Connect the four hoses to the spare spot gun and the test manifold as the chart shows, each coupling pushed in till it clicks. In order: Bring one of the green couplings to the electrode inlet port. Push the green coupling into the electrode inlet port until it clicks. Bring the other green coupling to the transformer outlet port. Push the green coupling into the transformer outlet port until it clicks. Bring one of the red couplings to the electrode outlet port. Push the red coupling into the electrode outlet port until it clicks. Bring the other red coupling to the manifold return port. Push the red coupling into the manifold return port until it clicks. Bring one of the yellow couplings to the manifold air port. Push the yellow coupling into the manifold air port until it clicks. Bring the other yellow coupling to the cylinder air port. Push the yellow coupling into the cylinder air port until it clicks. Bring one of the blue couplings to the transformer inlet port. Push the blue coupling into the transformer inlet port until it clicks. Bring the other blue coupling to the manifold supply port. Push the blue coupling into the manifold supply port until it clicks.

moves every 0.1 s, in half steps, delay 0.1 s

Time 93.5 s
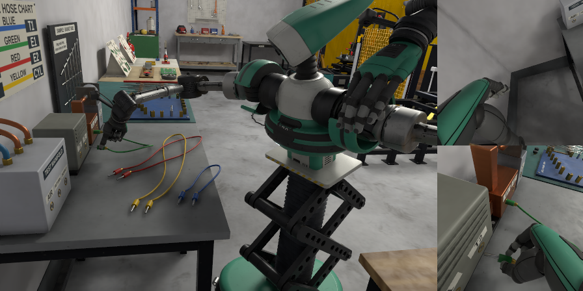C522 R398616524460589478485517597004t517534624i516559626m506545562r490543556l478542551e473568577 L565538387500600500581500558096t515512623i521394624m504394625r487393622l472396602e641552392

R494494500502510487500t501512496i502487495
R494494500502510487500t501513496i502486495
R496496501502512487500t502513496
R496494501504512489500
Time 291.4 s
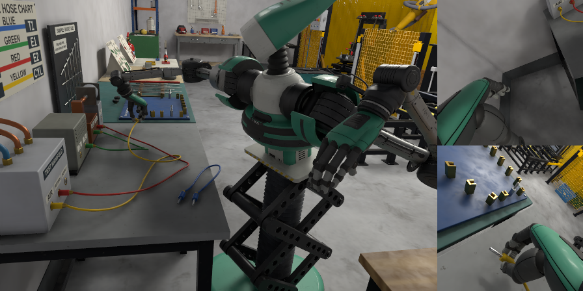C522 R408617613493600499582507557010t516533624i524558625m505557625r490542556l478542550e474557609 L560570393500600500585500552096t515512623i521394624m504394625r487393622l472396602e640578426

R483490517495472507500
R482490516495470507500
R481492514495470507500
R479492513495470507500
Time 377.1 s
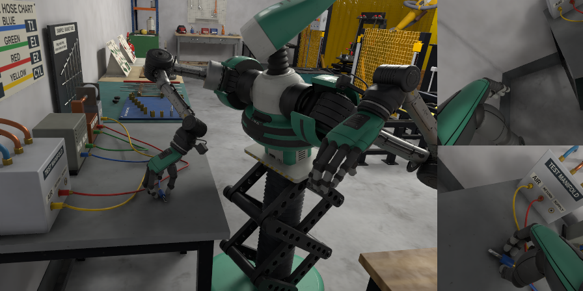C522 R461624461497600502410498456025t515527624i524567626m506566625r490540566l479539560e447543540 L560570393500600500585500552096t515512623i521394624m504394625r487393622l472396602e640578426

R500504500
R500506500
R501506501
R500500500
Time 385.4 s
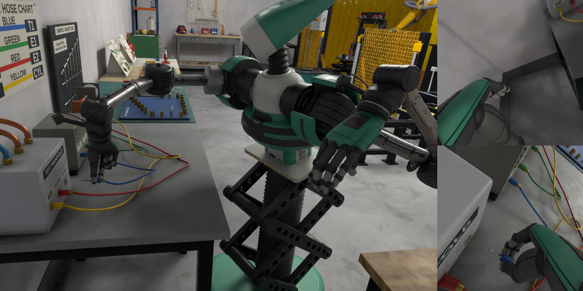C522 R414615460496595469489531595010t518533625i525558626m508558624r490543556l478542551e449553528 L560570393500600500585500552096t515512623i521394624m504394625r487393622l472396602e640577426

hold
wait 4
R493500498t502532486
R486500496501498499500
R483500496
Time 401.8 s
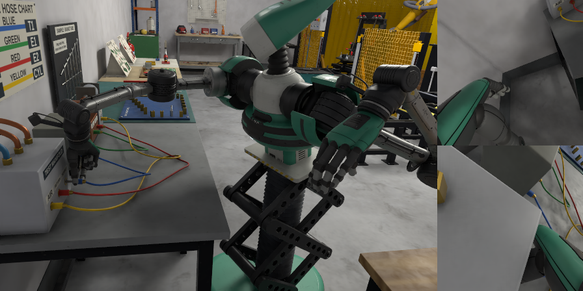C522 R401615458498595469489530595010t515533624i523557625m506559625r490543556l478542551e454555517 L560570393500600500585500552096t515512623i521394624m504394625r487393622l472396602e640577426

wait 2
R499500501
R497500500
R494498500
R492498499
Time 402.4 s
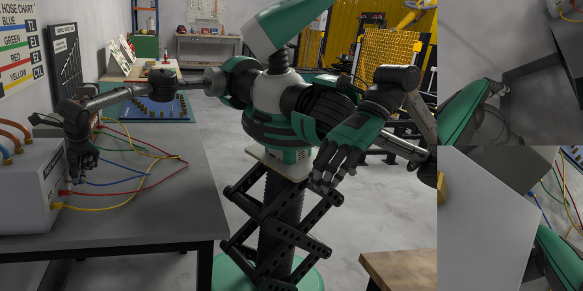C522 R401615458498595469489530595010t515533624i523557625m506559625r490543556l478542551e454555517 L560570393500600500585500552096t515512623i521394624m504394625r487393622l472396602e640577426

R492500499
R492502499
R489500499
R486500499
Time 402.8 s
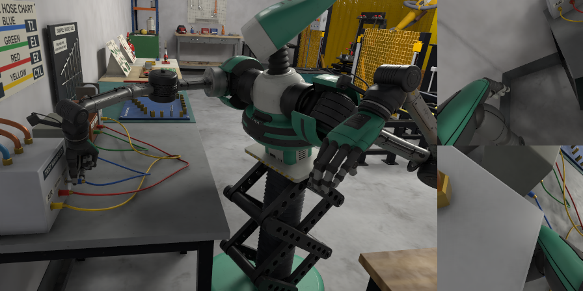C522 R400615457499595469489530595010t514533624i523557625m506559625r490543556l478542551e454556515 L560570393500600500585500552096t515512623i521394624m504394625r487393622l472396602e640577426

R486502499
R489502499
hold
hold
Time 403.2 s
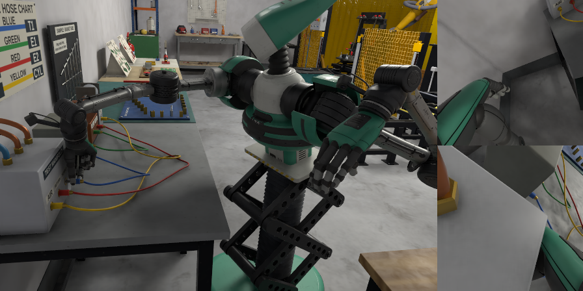C522 R399615457498595469489530595010t514533624i523557625m506559625r490543556l478542551e455556513 L560570393500600500585500552096t515512623i521394624m504394625r487393622l472396602e640577426

R497502500500500500500
hold
hold
hold
hold
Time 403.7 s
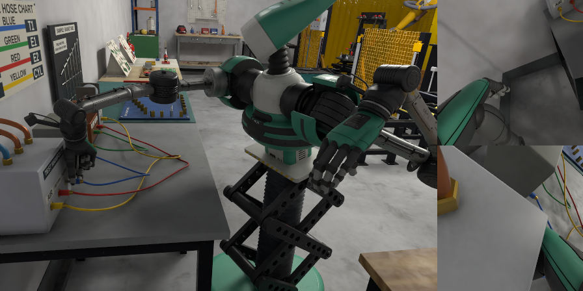C522 R399615457499595469489530595010t514533624i523557625m506559625r490543556l478542551e455556513 L560570393500600500585500552096t515512623i521394624m504394625r487393622l472396602e640577426

R500500500
hold
hold
R497500500
R500500500
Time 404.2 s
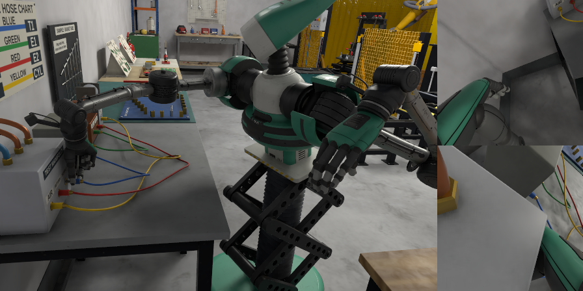C522 R399615457499595469489530595010t515533624i523557625m506559625r490543556l478542551e455556514 L560570393500600500585500552096t515512623i521394624m504394625r487393622l472396602e640577426

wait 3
Rt503524491i498489496m499489495
Rt501508498i500496499m500496499
Rt500499500i500501500m500501500
Rt500499500i500501500
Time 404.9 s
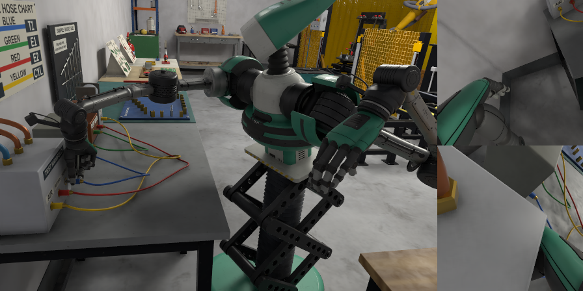C522 R399615457498595469489530595011t515533625i523558626m505559625r490543556l478542551e455556514 L560570393500600500585500552096t515512623i521394624m504394625r487393622l472396602e640577426

Rt500499500i500502500m500502500
Rt500499500i500502500m500502500
Rt500496500i500505500m500505500r500499501l500499501
Rt500497500r500499502l501497503
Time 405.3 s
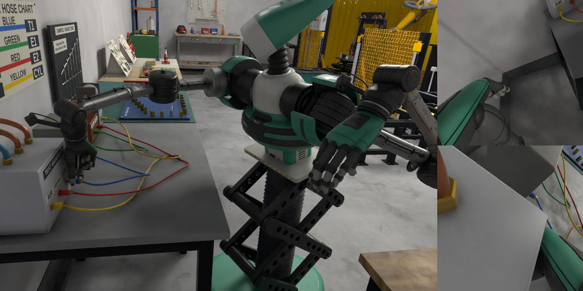C522 R399615457499595469489530595016t515530625i524561626m506562625r490543556l478542551e455556514 L560570393500600500585500552096t515512623i521394624m504394625r487393622l472396602e640577426

Rt500499500m500502500r500498506l500499504
Rr500499504l500499503
Rm501500500r500499506l501499505
Rr500499505
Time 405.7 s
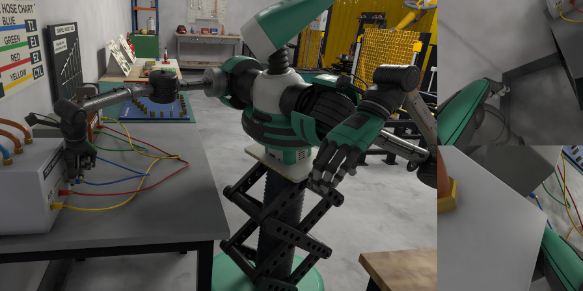C522 R399615457499595469489530595022t515528625i524564626m506565625r490541561l478540555e455556514 L560570393500600500585500552096t515512623i521394624m504394625r487393622l472396602e640577426

Rl501500504
hold
Rl500500501
Ri500501500
R498494504
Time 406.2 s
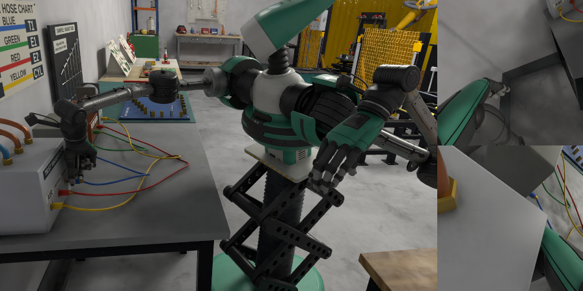C522 R399615457499595469489530595022t515528625i524564626m507565625r490540566l479539559e455556514 L560570393500600500585500552096t515512623i521394624m504394625r487393622l472396602e640577426

R498488507m500501500
R505482509500502503500
R514480509498502504500
R516480509496502511500
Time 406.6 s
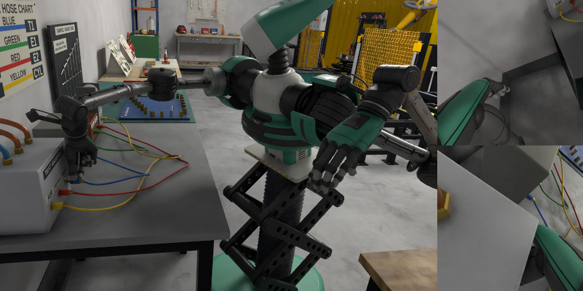C522 R400613459497595469490530595022t515528625i524565626m507566625r490540566l479539559e454555517 L560570393500600500585500552096t515512623i521394624m504394625r487393622l472396602e640577426

R515480508494504521500
R515484508494504524500
R515486505493504522500
R511488504494504521500
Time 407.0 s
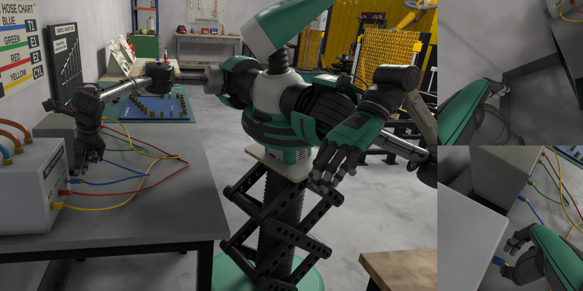C522 R402609460482592466487532594022t515528625i524565626m507566625r490540566l479539559e449552528 L560570393500600500585500552096t515512623i521394624m504394625r487393622l472396602e640577426

R508490503495504518500
R507492502496502514500
R507494502496502511500
hold
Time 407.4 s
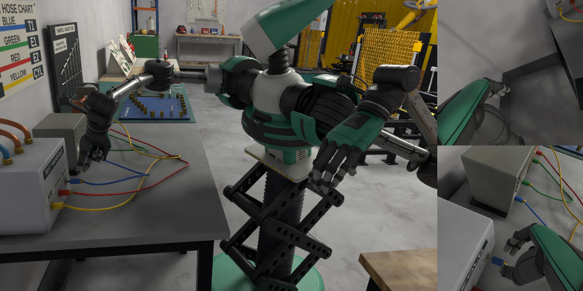C522 R404607461471588463485534593022t515528625i524565626m507566625r490540566l479539559e448550533 L560570393500600500585500552096t515512623i521394624m504394625r487393622l472396602e640577426

hold
hold
Rt500498500i500502500m500499500
Rt500490501i499512502m499492494
Rt500476502i497526502m498479476
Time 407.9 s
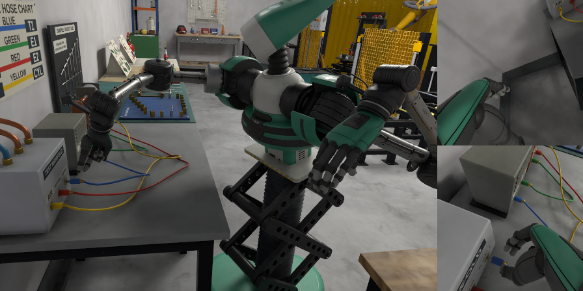C522 R404606461468587463485534593024t515527625i524567626m507565625r490540566l479539559e447550534 L560570393500600500585500552096t515512623i521394624m504394625r487393622l472396602e640577426

Rt500467499i495532499m499479459
Rt501471497i495526496m500490465
Ri495514496m501498480
Ri496505498m501499492
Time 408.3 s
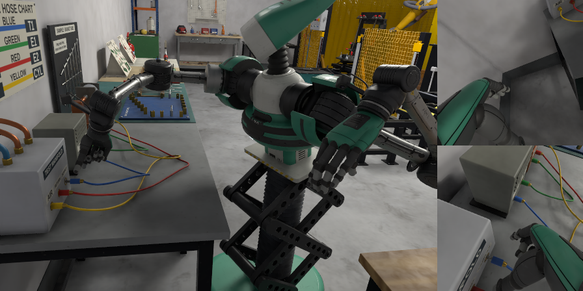C522 R404606461468587463485534593066t515492624i518603625m505543582r490540566l479539559e447550534 L560570393500600500585500552096t515512623i521394624m504394625r487393622l472396602e640577426

Rm501500494
hold
Rt500509501i500495501m500501497
Rt500515501i500489501
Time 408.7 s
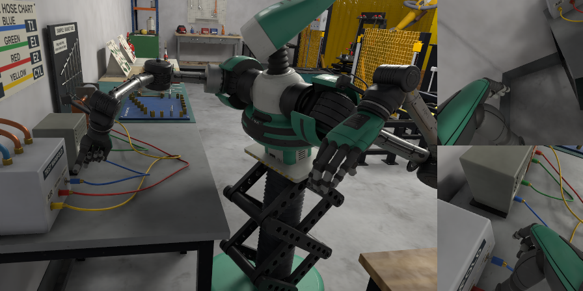C522 R404606461468587463485534593070t516489623i515605624m506543575r490540566l479539559e447550534 L560570393500600500585500552096t515512623i521394624m504394625r487393622l472396602e640577426

Rt499515501i500488501
Rt500513500i500487500
Rt500513500i500487500
Rt500514500i500488500
